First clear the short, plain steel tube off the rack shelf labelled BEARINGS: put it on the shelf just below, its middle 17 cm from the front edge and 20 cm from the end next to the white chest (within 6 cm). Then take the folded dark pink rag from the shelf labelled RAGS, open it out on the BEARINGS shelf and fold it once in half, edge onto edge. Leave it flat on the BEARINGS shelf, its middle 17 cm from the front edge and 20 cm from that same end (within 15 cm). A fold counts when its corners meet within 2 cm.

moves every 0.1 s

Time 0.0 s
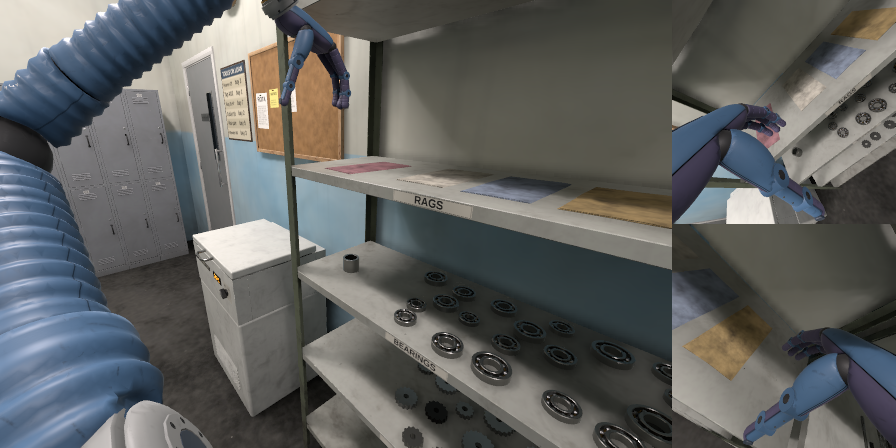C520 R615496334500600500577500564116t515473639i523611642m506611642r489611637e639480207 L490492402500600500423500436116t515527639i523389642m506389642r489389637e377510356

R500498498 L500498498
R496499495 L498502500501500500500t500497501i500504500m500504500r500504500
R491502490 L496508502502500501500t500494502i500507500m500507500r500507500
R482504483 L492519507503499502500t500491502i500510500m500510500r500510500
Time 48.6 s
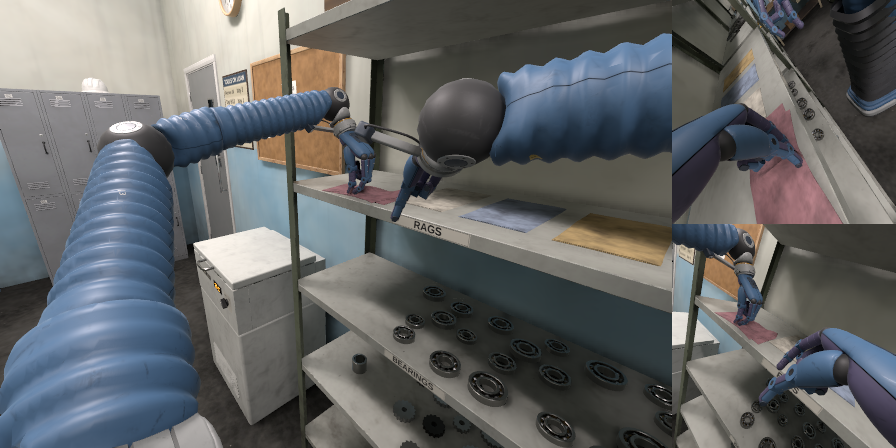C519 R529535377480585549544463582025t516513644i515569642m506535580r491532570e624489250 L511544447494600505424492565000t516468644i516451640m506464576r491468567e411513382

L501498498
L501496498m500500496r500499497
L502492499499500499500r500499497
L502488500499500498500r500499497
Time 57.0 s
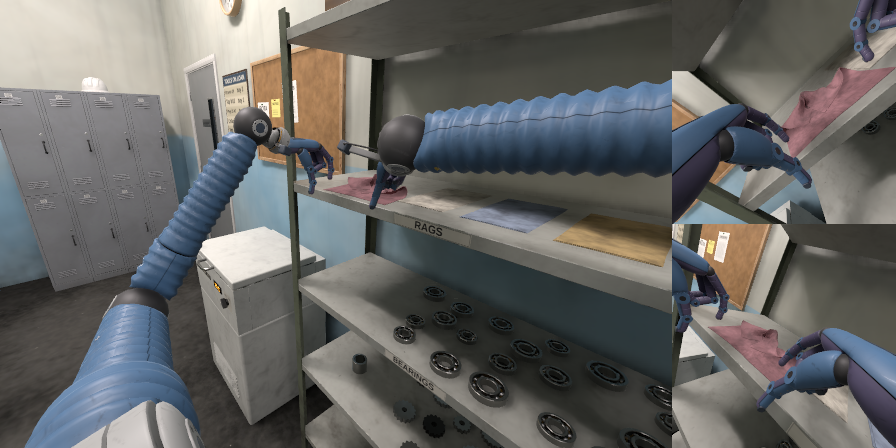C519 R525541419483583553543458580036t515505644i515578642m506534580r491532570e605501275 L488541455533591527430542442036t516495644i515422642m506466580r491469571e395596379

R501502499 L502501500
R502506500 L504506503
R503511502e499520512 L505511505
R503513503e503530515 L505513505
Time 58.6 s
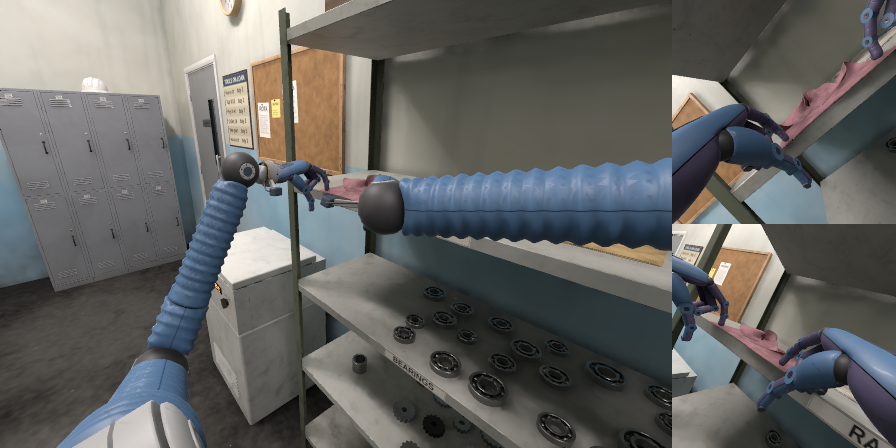C519 R520552416494568573535433565036t515505644i515578642m506534580r491532570e609513280 L486551455551574543443567453037t516495644i515420643m506466580r491469571e405627370

R493502493507500496500e500524511 L496502494505500494500
R496502495506500497500t500502500i500497500e496510507 L497501496503500496500t499499500i500502499
R497501497506500497500t499503501e488492504 L499500497504500495500t499498500i500504499
R498501499506500496500t500511502i501489498m501500497r500500497e483481502 L500500498505500494500t499490502i500511498m501499498r500500497
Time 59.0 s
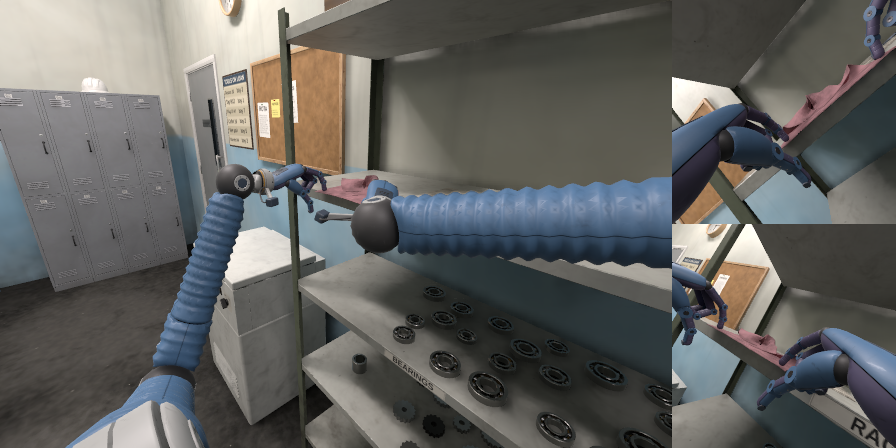C519 R519552416497561579532425558033t516508644i515578642m506534580r491532570e609517282 L485552454557567548449574457035t516494644i515421642m506466579r491469571e409636366

R499499500504500497500t499502500i500499500m501500500r500499500e485485502 L501499499504500496500t499498500i500503500m501499501r500500499
R500497500502500499500t499502500i500495500r500500501 L501497500t499497500i500499501r500500501
R502497500t499512501i500487498m500500497r500501498 L503497500i500502500r500500501
R502496500t499502499i500497500m500499501r500500501 L503495500t499490501i501512498m500501498r500499498
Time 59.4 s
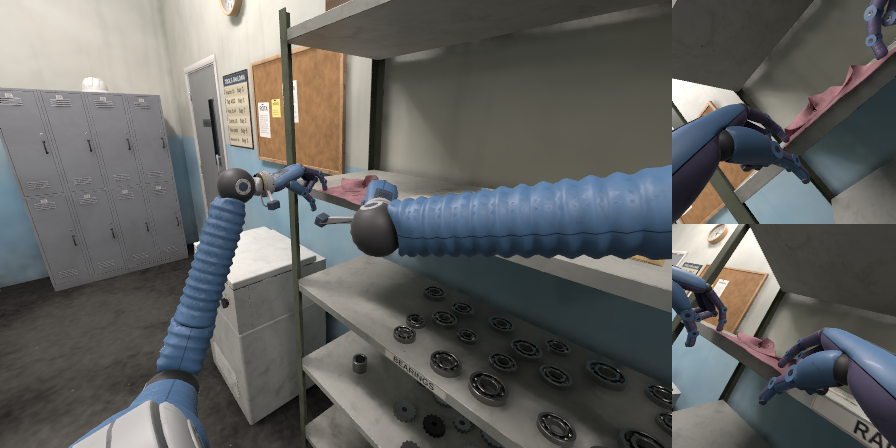C519 R519551417498558581531423556022t517517646i515571641m506536579r491532568e606512281 L487552455559564549451577459029t516489644i515425642m507465579r491468570e412638366

R502496500t498501499i500502500m500499501 L502495499t499498500i500503500m500501501r500500501
R501497500t498503500i500494500m500499500r500500501e498508505 L501496499t499497500i500503501r500500501
R501496500t499501500i500499500m500499501r500501500e499509505 L501496499t499497500i500503501
R501495500t499504500i500497501 L501495499i500505500
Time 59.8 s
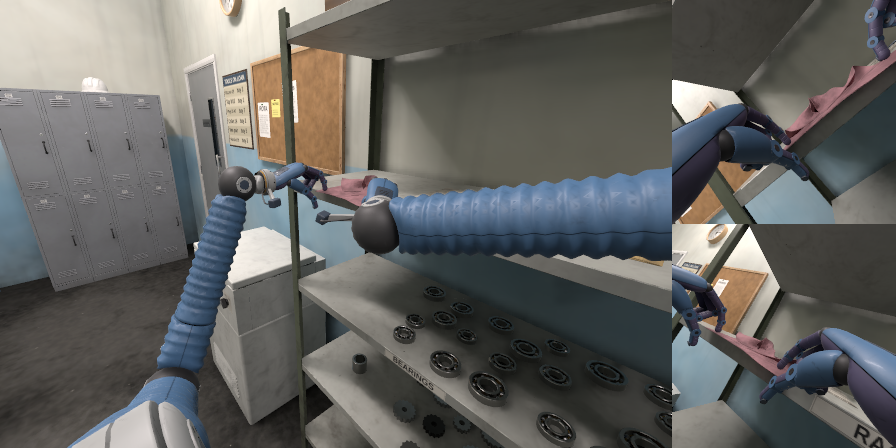C519 R520551417498559581531423556024t516514645i515570642m506536580r491532570e607513281 L487551456559564549450577459024t516486645i515430643m506465579r491468570e412637367

R501495500i500496501 L501495499t498496500i500506500
Rt499504500i500494500r500499500 L501496499i500506500
R501496499t499505500i500494500 L501496499t498497500i500506500
R501495500i500494500 L502496499t499495500i500507500
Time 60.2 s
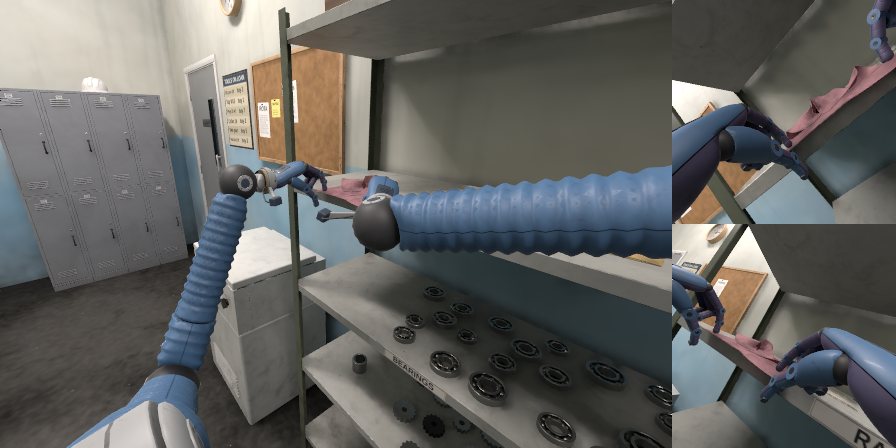C519 R520550418498559581531423556019t516517645i515566643m506536580r491531570e607513281 L487550456559564549451577459020t516485645i515434643m506464579r491468570e411636367

Rt499505500i500494500e497507505 L502496500t499491500i500507499
R500496500t499506500i500494500e499512506 L502496500t498489499i500508499
R501496500i500493499 L502496499t498490499i500508499
R501497500t499506500i500493499 L501496499t498496500
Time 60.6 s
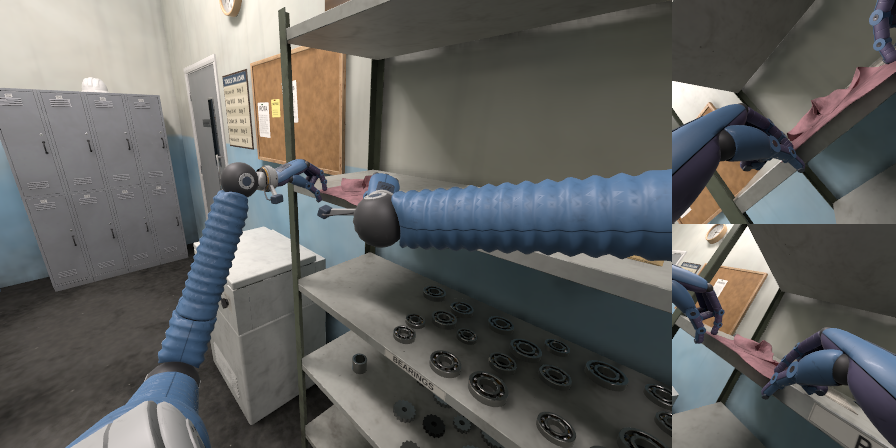C519 R520549419498559581531423556011t517522645i515559643m506536580r491531570e608515282 L488548457559564549451577459006t516474644i515441643m506465580r491468570e411635368

R501497499t498508499i499493499 L501496499t498496500i500507499
R500496499t498504499i500494499 L501496499t498495499i500507499
R500495499499500501500t498505499i500493499 L501495499500500499500t498496499i500507499
R499495498498500501500t499505499i501499499 L500495498501500499500t499495499i501507499
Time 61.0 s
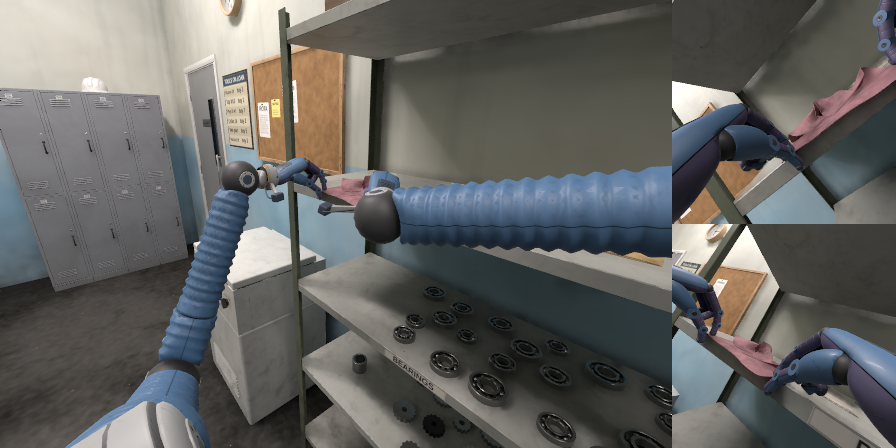C519 R520548419497560580531424557002t516528644i515553643m506536580r491531570e608515281 L489547457559564549451577459001t516471644i515446643m507465580r491468570e411634369

R499494497501500500500t499505500i500501500 L498495497503500497500t499495499i501507499
R497494497505500498500t499505500e481477500 L498494496504500495500t499495499i500507499
R498495497505500497500t499505499e475466497 L499495496504500495500t499495499i500507499
Re483479499 Lt498495499i500505500
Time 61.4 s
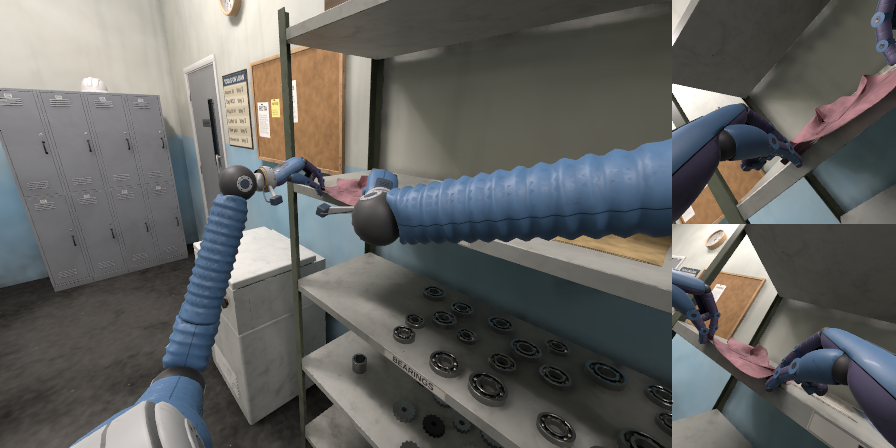C519 R520546419499556583529421553000t516533644i515555642m506536581r491531570e603506280 L488546456563558552456582463000t517467644i515451643m507465580r491468570e414638367

Rt499504499 L499498498i500507499
Rt499505499 Lt499497500i501505498
Rt499505499 Lt499484498i503517492m500501497r500500498
Rt498505499 Lt500472496i505526486m500500496r500500496
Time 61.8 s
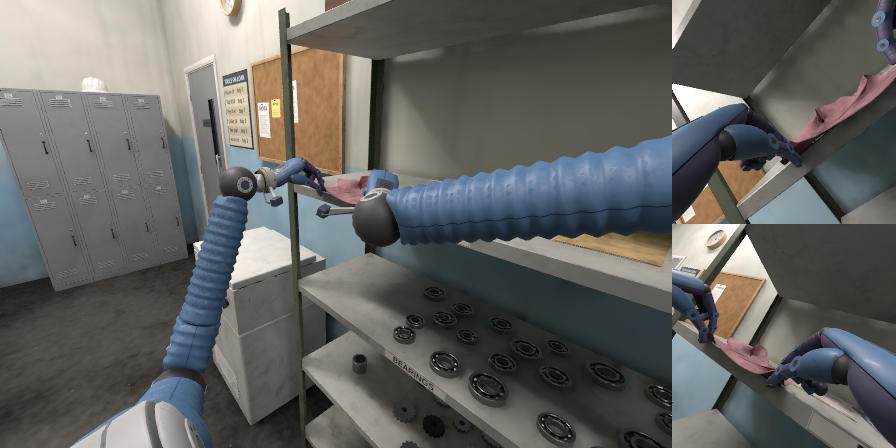C519 R520546419499556583529421554000t517538643i515555643m506535581r491531570e602504279 L488546457563558552456582463000t516467644i514452643m506465579r491468569e415639367

Rt498502500i500498500 Lt501466494i506531482m500500496
Rt499512499i501487495m500499497r500501498 Lm500500496r500499496
Rt501524496i503477489m500500496r500500496 Li506531482m500500496r500499496
Rt502532493i505472485m500500496r500500496 Lm500500496
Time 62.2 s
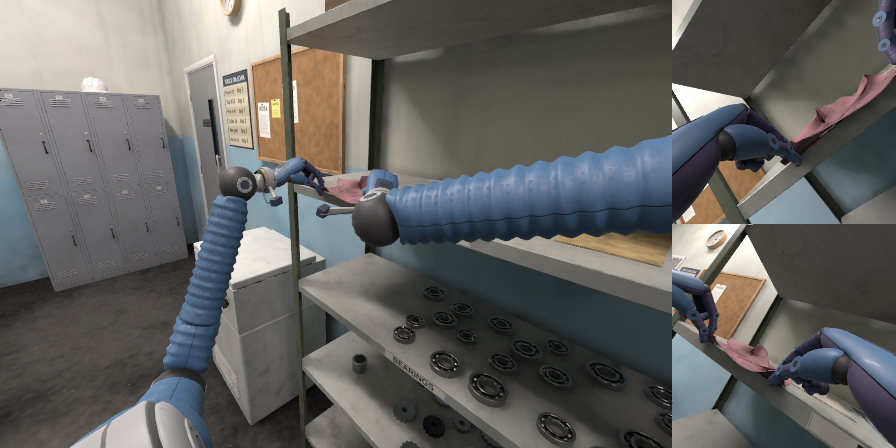C519 R520546419499556583529421554000t516540643i514553642m506535580r491531567e602504279 L488546457563558552456582463000t516466644i515452643m506464577r491467564e415639367

Ri505472485m500500496r500501496 Lr500499497
Ri505473486m500500496r500501496 Lm500500496r500499497
Rm500500496r500501496 Lr500499497
Rm500500496r500501497 Lr500499497
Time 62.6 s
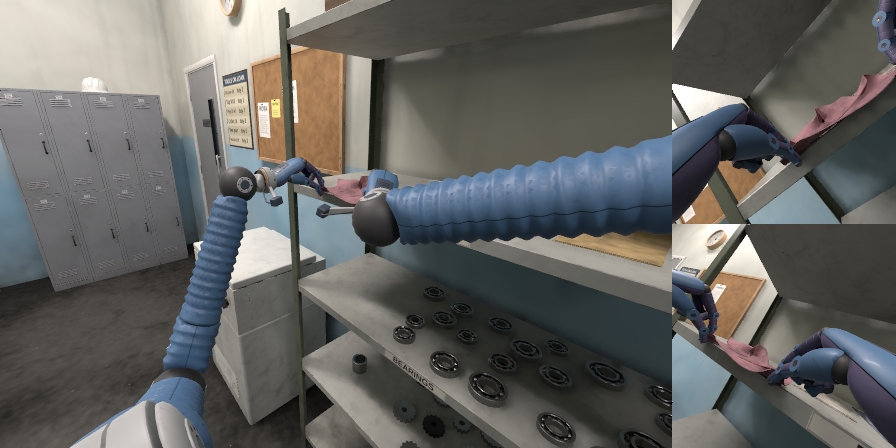C519 R520546419499556583529421554000t518541644i516553642m506536578r491533563e602504279 L488546457563558552456582463000t516466644i515452643m506463576r491466560e415638367

Rm500500496r500501497
Rm500500496r500501497 L500497498r500498498
R499496497r500501498e498508505 L499495498499500501500m500500496
R498493497499500501500m501500496r500502498e501512506 L498492498499500502500
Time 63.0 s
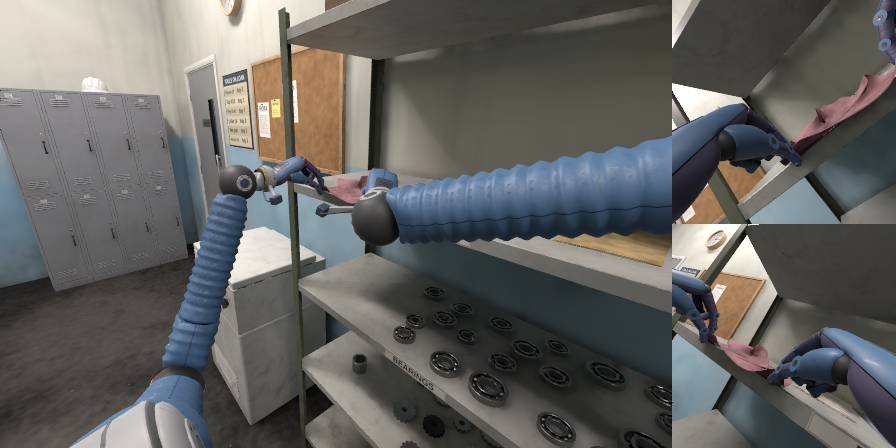C519 R520545418499556583529421554000t518542644i516553642m506535575r491534559e603505279 L488545457562559552455581462000t516466644i515452643m506463576r491464557e414637368

R497490497e501512506 L498487498498500503500
R496485496498500501500m500500496e500510506 L496482498497500503500
R494481494497500501500e499509505 L494478498497500503500
R492475494497500502500m500500496 L491472497498500503500
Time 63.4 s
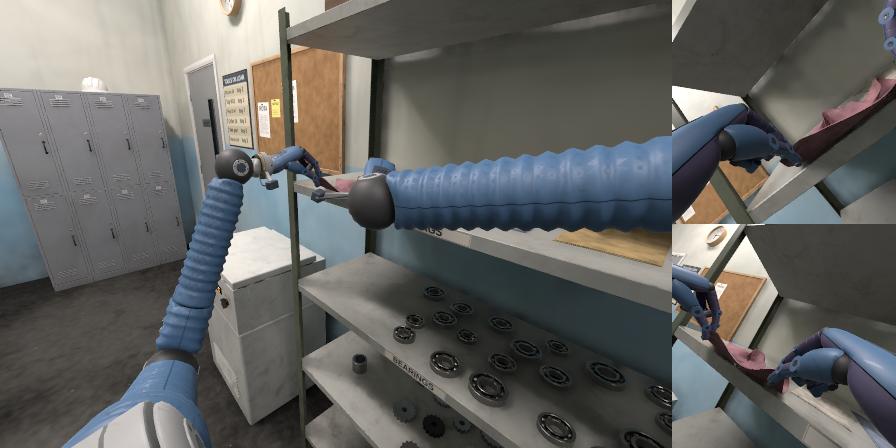C519 R518541417498559581530423556000t518542644i516553642m506535574r491536558e605508280 L486540456560563550452578460000t516466644i515452643m506463576r491464557e410629371

R490468493497500503500 L489467496498500503500
R488462492496500502500m500500496 L487461494
R488459491496500502500 L486459493499500501500
R487458490496499502500m501500496e483477495 L485458492
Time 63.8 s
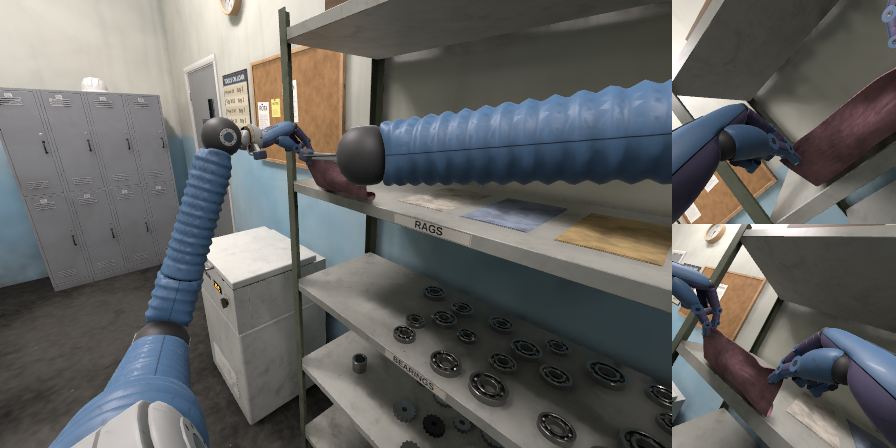C519 R512524415496564577533428561000t518542644i516553642m506535571r491536558e602500277 L480523455558566548449575458000t516466644i515452643m506463576r491464557e405615377

R488458489497499502500m501500496e477465490 L486458491
R488459489498500501500e475465489 L486460490
R488463488 L487463489501500499500m501500496
R490470489 L489469490502500498500
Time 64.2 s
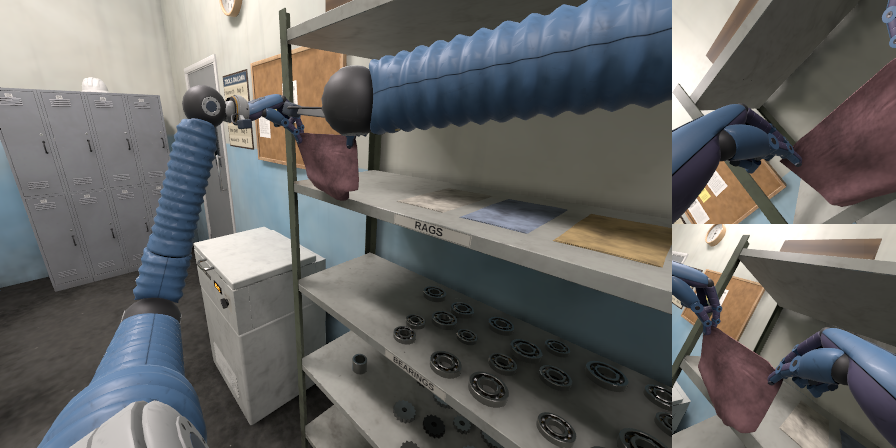C519 R507509411495566575534430563000t518542644i516553642m507535570r491536558e595486271 L475508451558565548450576458000t516466644i515452643m506463575r491464557e401602380

R494477493500500501500m500501497e485488497 L493478493
R497486495e485488498 L496486495
R498493496 L498493497m500500496
R499496497m500501497
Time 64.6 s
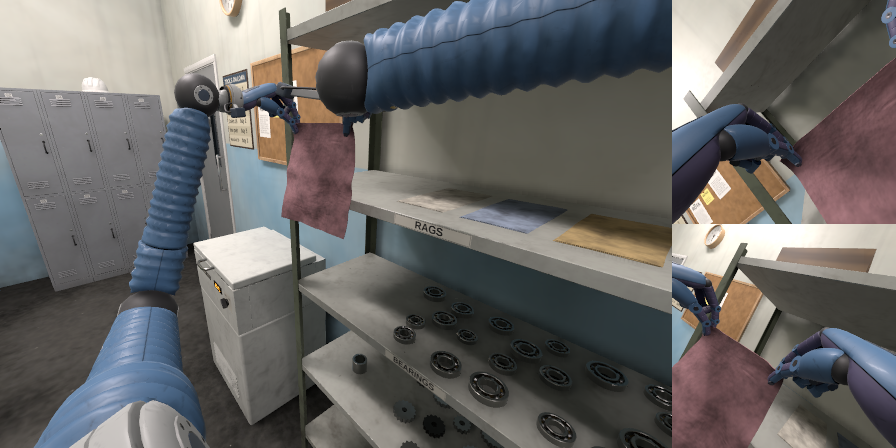C519 R506505410494566575534431563000t518542644i516553642m506535569r491536558e592481268 L473503450559564549450576459000t516466644i515452643m506463575r491464557e400598381

hold
hold
Rm501501497
hold
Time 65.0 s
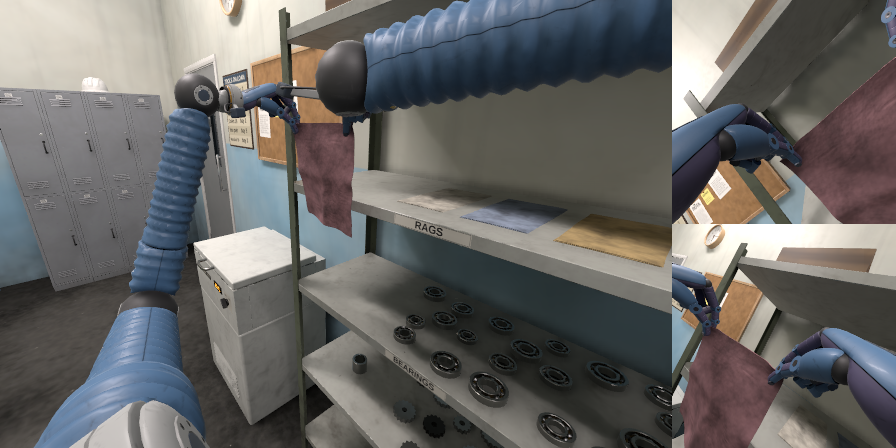C519 R506505410494566575534431563000t518542644i516553642m507536568r491536558e592481268 L473503450559564549450576459000t516466644i515452643m506463575r491464557e399598381

hold
Rm500501498
hold
hold
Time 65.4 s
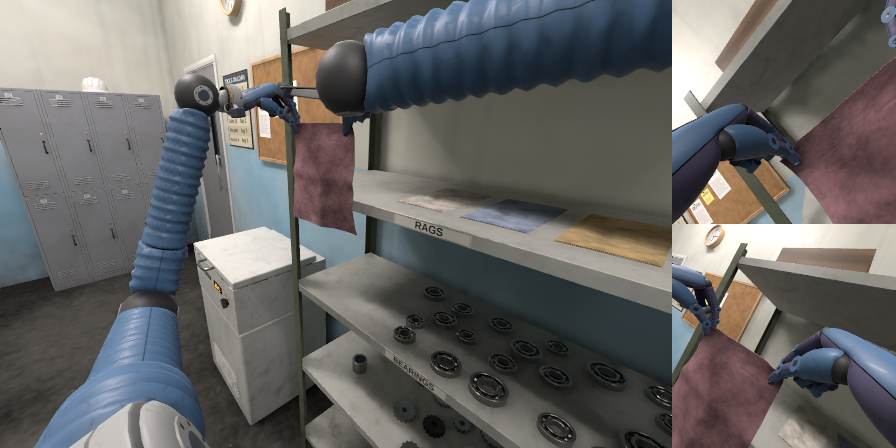C519 R506504410494566575534431563000t518542644i516553642m506536568r491536558e592481268 L473503450559564549450576459000t516466644i515452643m506463575r491464557e400598381

hold
hold
hold
hold
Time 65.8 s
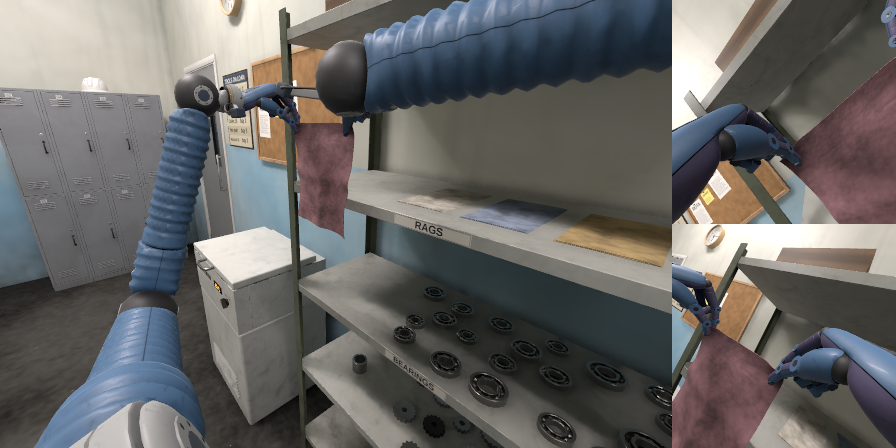C519 R506504410494566575534431563000t518542644i516553642m506536568r491536558e592481268 L473503450559564549450576459000t516466644i515452643m506463575r491464557e400598381

hold
hold
hold
hold
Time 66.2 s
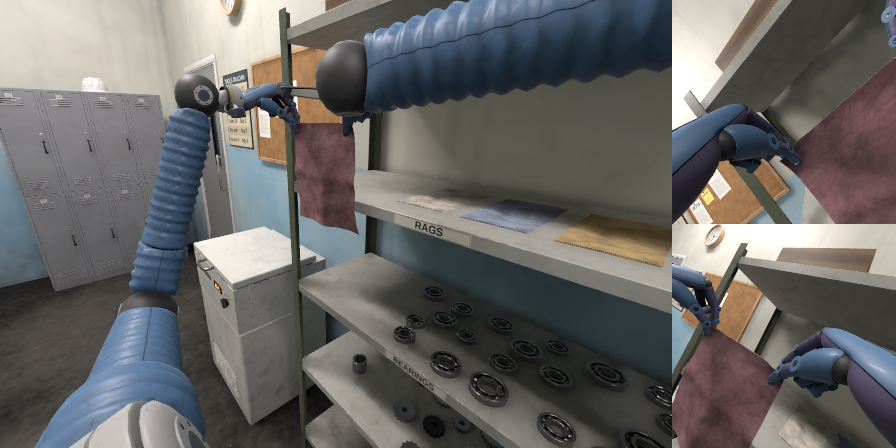C519 R506505410494566575534431563000t518542644i516553642m506536568r491536558e592481268 L473503450559564549450576459000t516466644i515452643m506463575r491464557e400598381

hold
hold
hold
hold
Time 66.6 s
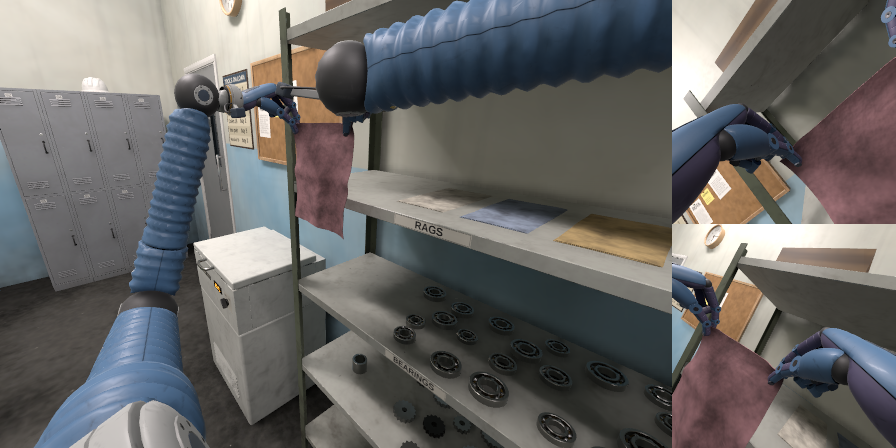C519 R506504410494566575534431563000t518542644i516553642m506536568r491536558e592481268 L473503450559564549450576459000t516466644i515452643m506463575r491464557e400598381

hold
hold
hold
hold
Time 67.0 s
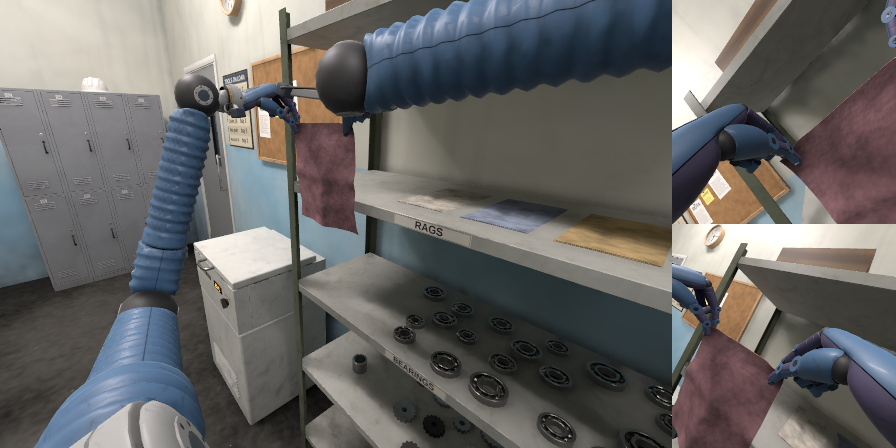C519 R506504410494566575534431563000t518542644i516553642m506536568r491536558e592481268 L473503450559564549450576459000t516466644i515452643m506463575r491464557e400598381

hold
hold
hold
hold
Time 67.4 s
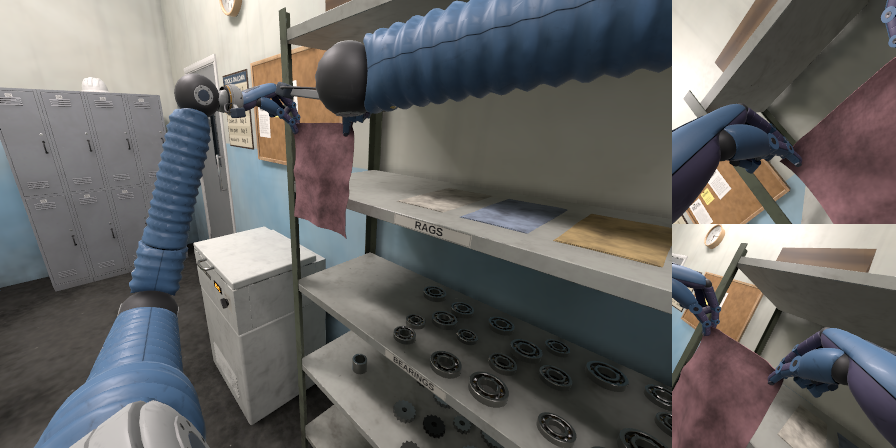C519 R506504410494566575534431563000t518542644i516553642m506536568r491536558e592481268 L473503450559564549450576459000t516466644i515452643m506463575r491464557e400598381

hold
hold
hold
hold
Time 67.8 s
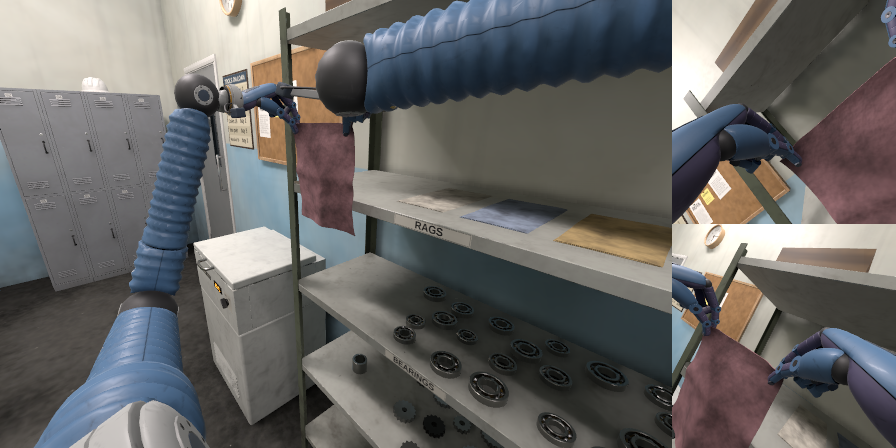C519 R506504410494566575534431563000t518542644i516553642m506536568r491536558e592481268 L473503450559564549450576459000t516466644i515452643m506463575r491464557e400598381

hold
hold
hold
hold
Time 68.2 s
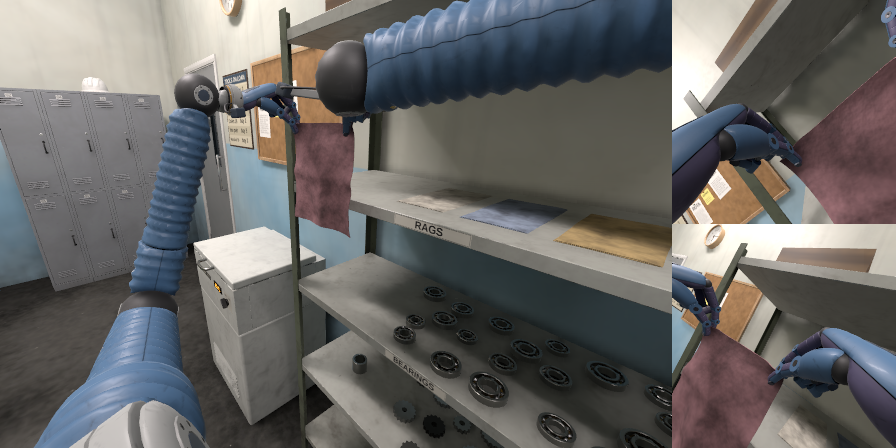C519 R506504410494566575534431563000t518542644i516553642m506536568r491536558e592481268 L473503450559564549450576459000t516466644i515452643m506463575r491464557e400598381

hold
hold
hold
hold
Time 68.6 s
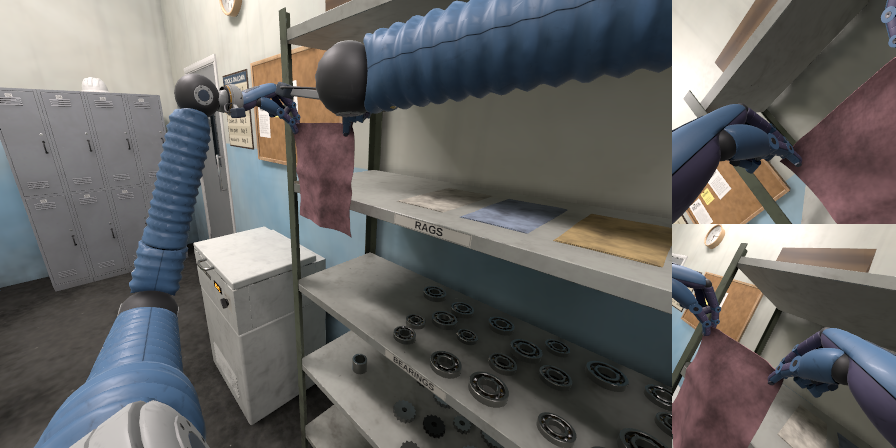C519 R506504410494566575534431563000t518542644i516553642m506536568r491536558e592481268 L473503450559564549450576459000t516466644i515452643m506463575r491464557e400598381

hold
hold
hold
hold
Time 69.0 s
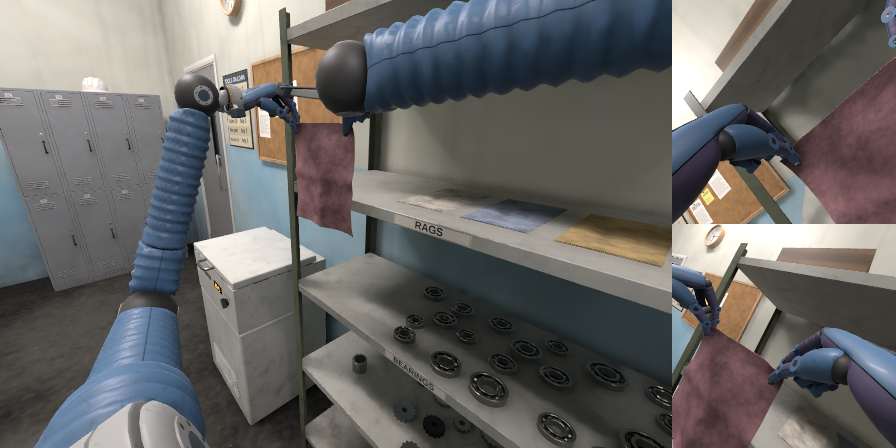C519 R506504410494566575534431563000t518542644i516553642m506536568r491536558e592481268 L473503450559564549450576459000t516466644i515452643m506463575r491464557e400598381

hold
hold
hold
hold
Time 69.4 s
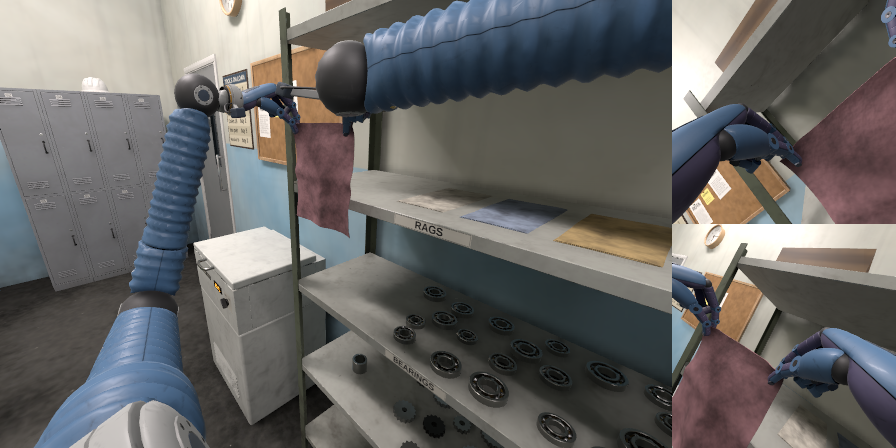C519 R506504410494566575534431563000t518542644i516553642m506536568r491536558e592481268 L473503450559564549450576459000t516466644i515452643m506463575r491464557e400598381

hold
hold
hold
hold
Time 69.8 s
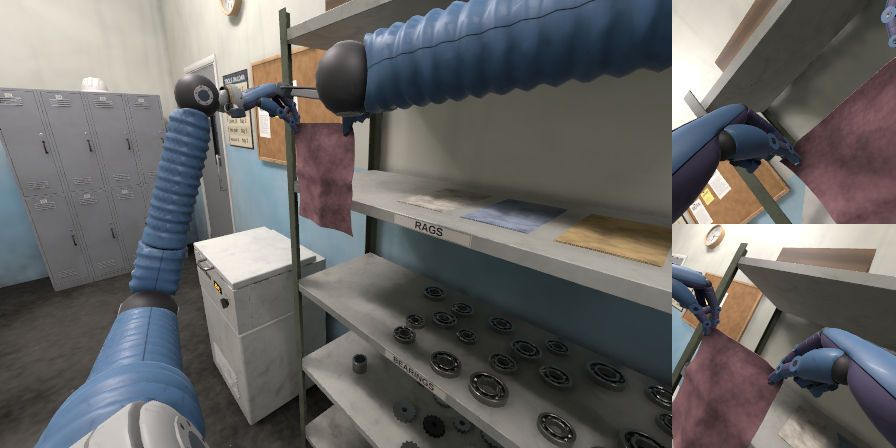C519 R506504410494566575534431563000t518542644i516553642m506536568r491536558e592481268 L473503450559564549450576459000t516466644i515452643m506463575r491464557e400598381

hold
hold
hold
hold
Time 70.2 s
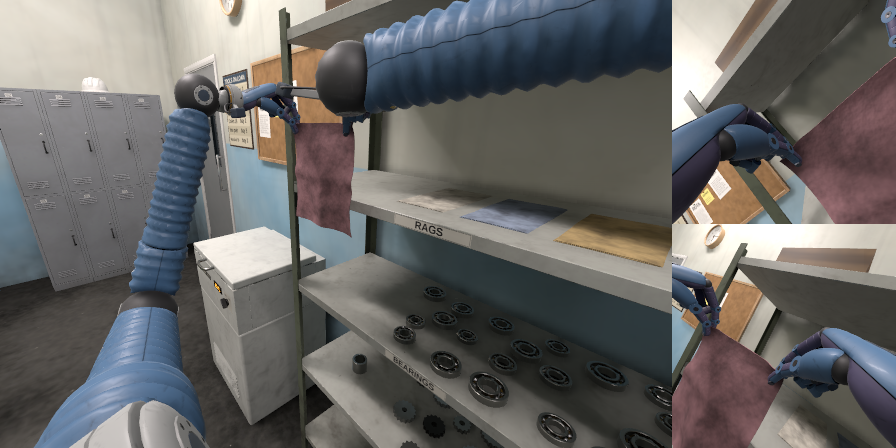C519 R506504410494566575534431563000t518542644i516553642m506536568r491536558e592481268 L473503450559564549450576459000t516466644i515452643m506463575r491464557e400598381

hold
hold
hold
hold
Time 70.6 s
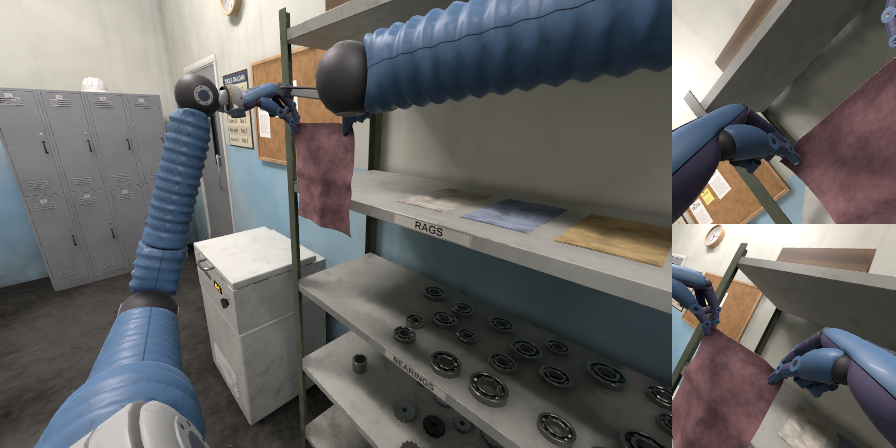C519 R506504410494566575534431563000t518542644i516553642m506536568r491536558e592481268 L473503450559564549450576459000t516466644i515452643m506463575r491464557e400598381

hold
hold
hold
hold
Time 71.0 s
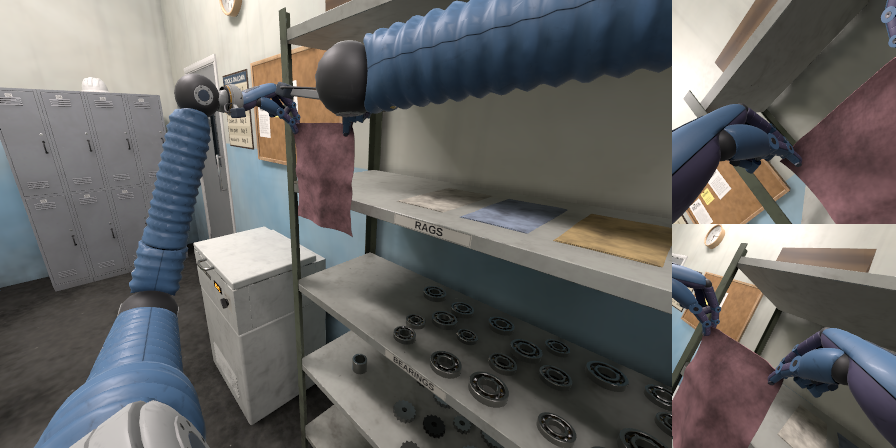C519 R506504410494566575534431563000t518542644i516553642m506536568r491536558e592481268 L473503450559564549450576459000t516466644i515452643m506463575r491464557e400598381

hold
hold
hold
hold
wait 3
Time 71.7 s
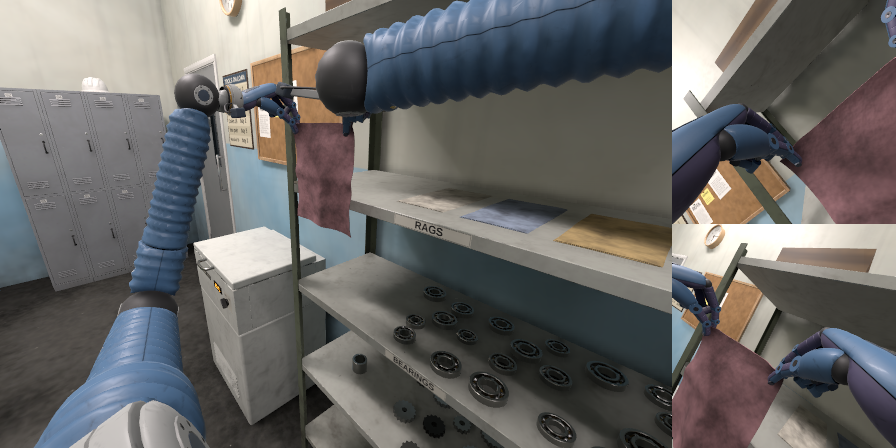C519 R506504410494566575534431563000t518542644i516553642m506536568r491536558e592481268 L473503450559564549450576459000t516466644i515452643m506463575r491464557e400598381

hold
hold
R500499497 L500498498
R500502497e493507506 L500502498e500508499
R500507498e493512506 L500507498e500513499
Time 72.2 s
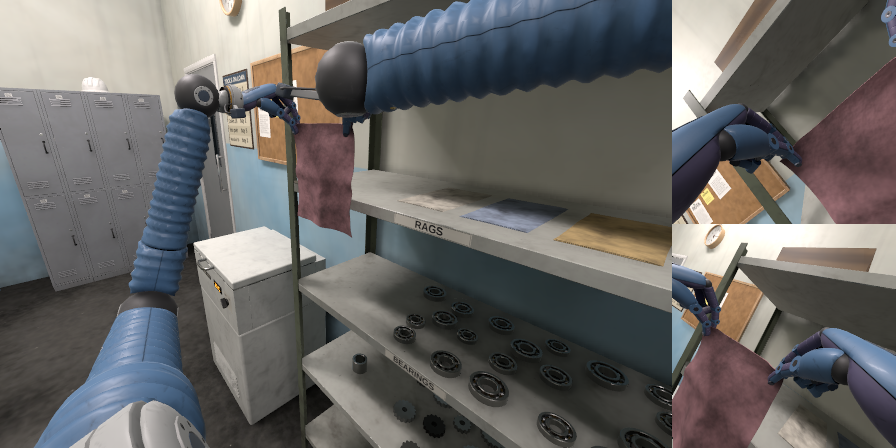C519 R506505409494566575534431563000t518542644i516553642m506536568r491536558e592481268 L473503450559564549450576459000t516466644i515452643m506463575r491464557e399598381

R500512498e494518506 L500512498e501518500
R500515498e494522506 L500514498e501521500
R501518498e495525507 L500518498e501524500
R501522498e496527508 L500522498e503528500
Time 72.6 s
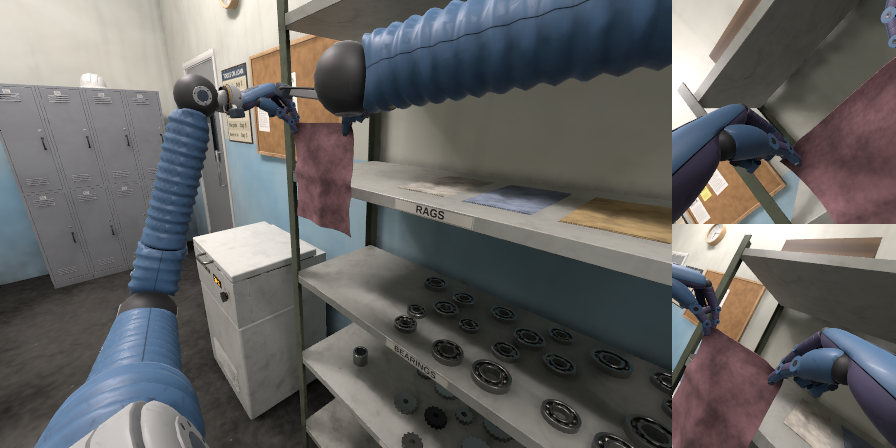C520 R505505409494566575534431563000t518542644i516553642m506536568r491536558e592481268 L473504450559565549450576459000t516466644i515452643m506463575r491464557e399598380

R500524498e496527508 L500523498e504530500
R500523497e496527508 L500522498e503529500
R500520497e496526507 L500520498e502526500
R501518498e495525507 L500518498e502525500
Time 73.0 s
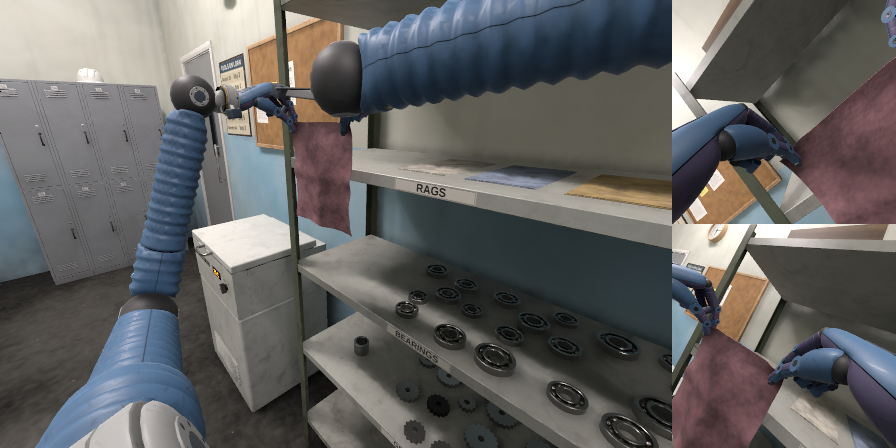C520 R504506408494566575534431563000t518542644i516553642m506536568r491536558e591481268 L471505449559565549450576459000t516466644i515452643m506463575r491464557e398598379

R500519498e496525508 L500518498e502525501
R500518498e496525508 L500518498e502524500
R500518498e496524508 L500519499e502525500
R500518498e496524508 L500518499e502524501
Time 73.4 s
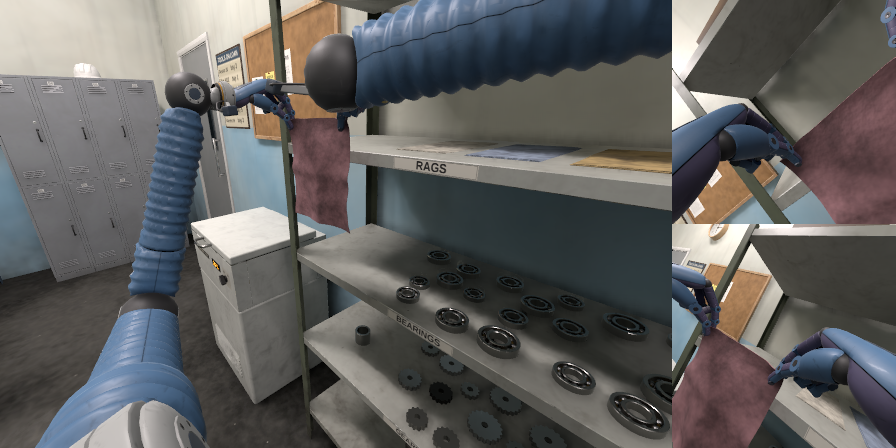C521 R502506407494566575534431563000t518542644i516553642m506536568r491536558e590481267 L470505448559564549450576459000t516466644i515452643m506463575r491464557e397598378

R500518498499500500500e496525508 L500517498e502524501
R501519498e497526508 L500519498e502525501
R501520498e498527508 L500521498e503526501
R500520498e498526508 L500519498e502525501
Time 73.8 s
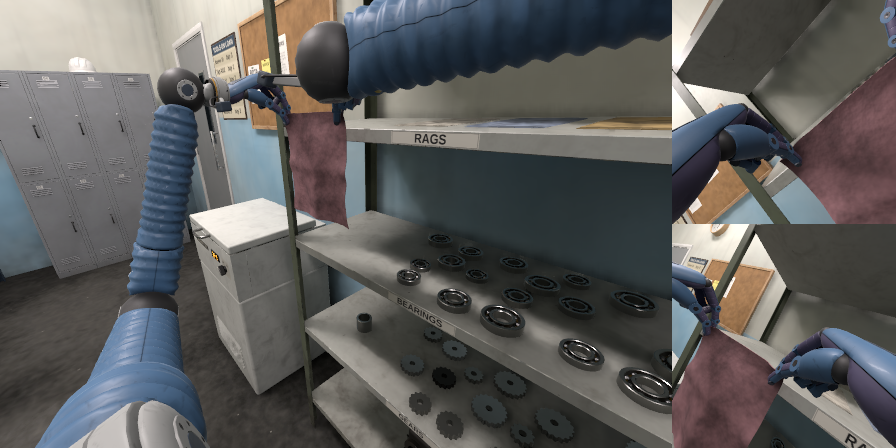C522 R500505405494566575534431564000t518542644i516553642m506536568r491536558e589480267 L467504446559565549450576459000t516466644i515452643m506463575r491464557e394598377

R500519498e497525508 L500518498500500500500e503524501
R500518497e498525508 L500517498e503524501
R500519497e498526509 L500519498e503525501
R500519498e498526509 L500519498e503525501
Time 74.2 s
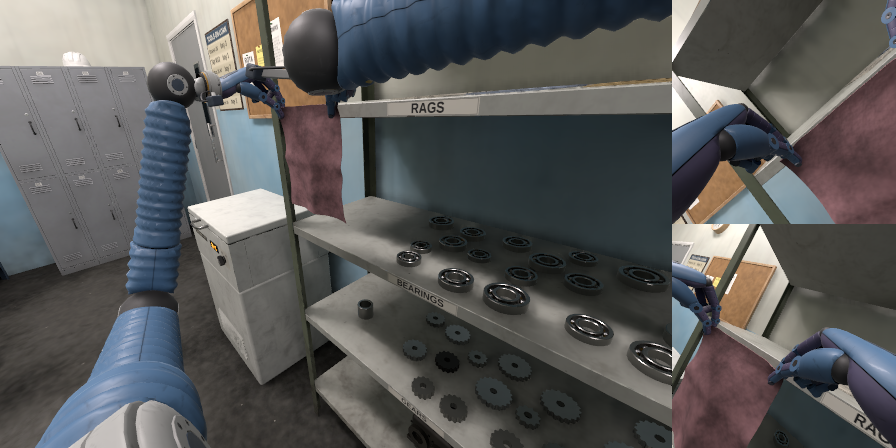C523 R497504403494566575534431564000t518542644i516553642m506536568r491536558e587480266 L464503444558565549450576458000t516466644i515452643m506463575r491464557e392597375

R500519498e498526509 L500519499e503525501
R500518498e498525509 L500518499e502524501
R500517498e498525508 L500517498e502524501
R500518498e498526509 L499518497e503525502
